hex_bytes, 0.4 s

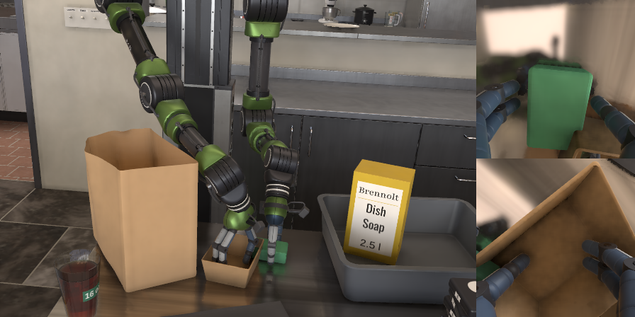R 23 693 1076, -8 98 -20, -74 -19 -65, 63, tips 0 -40 145, 12 39 146, -12 40 147. L 124 697 1151, 0 100 0, -15 0 -99, 86, tips 0 52 145, 12 -51 147, -12 -51 147. Camera 722, 2 36 93, 100 -5 0

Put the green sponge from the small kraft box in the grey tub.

7FC7FE80080080080077180080080080080080080080080080080080080080080066C8007AF80080082E800800843800
